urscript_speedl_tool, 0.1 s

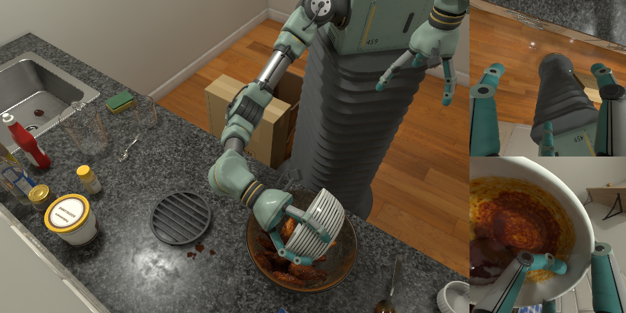R 152 651 300, 77 15 -62, -49 -47 -73, 51, tips 0 21 117, 32 21 148, -34 24 148. L 410 514 635, 0 100 0, -99 0 -13, 142, tips 0 82 147, 71 -41 147, -71 -41 147. Camera 885, -2 77 63, 100 3 0

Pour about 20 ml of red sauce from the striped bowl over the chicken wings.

speedl(in_tool([0.029, 0.019, -0.064, -0.33, 0.51, 0.04]), a=5) # right
rq_move(190) # right
set_thumb([0.000, 0.000, 0.000]) # right
set_index([0.000, 0.000, 0.000]) # right
set_middle([0.000, 0.000, 0.000]) # right
speedl(in_tool([0.000, 0.000, 0.000, 0.00, 0.00, 0.00]), a=5) # left
rq_move(0) # left
set_thumb([0.000, 0.000, 0.000]) # left
set_index([0.000, 0.000, 0.000]) # left
set_middle([0.000, 0.000, 0.000]) # left
